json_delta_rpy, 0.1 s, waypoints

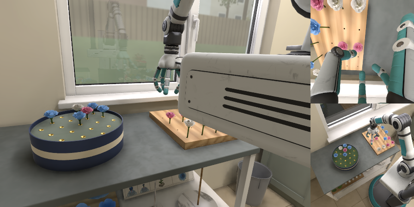R 578 -147 192, 3 1 -100, 90 43 3, 56, tips 0 -36 147, 113 -37 129, 21 29 146, -21 29 147, -111 -36 131. Base. Camera 8 370 347, 76 -59 -28, -61 -79 3

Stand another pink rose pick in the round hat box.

{"arm": {"position": {"x": -3.8, "y": -20.0, "z": -86.1}, "rotation": {"roll": -0.4, "pitch": 0.7, "yaw": -0.1}, "thumb": {"thumb_x": 0.0, "thumb_y": 0.2, "thumb_z": 0.0}, "index": {"index_x": 0.2, "index_y": -0.1, "index_z": -0.1}, "middle": {"middle_x": 0.0, "middle_y": 0.2, "middle_z": -0.1}, "ring": {"ring_x": -0.1, "ring_y": 0.0, "ring_z": 0.0}, "little": {"little_x": -3.0, "little_y": -0.8, "little_z": -3.2}}, "base": {"forward": -0.3, "left": 0.0, "turn_left": 0.0}}
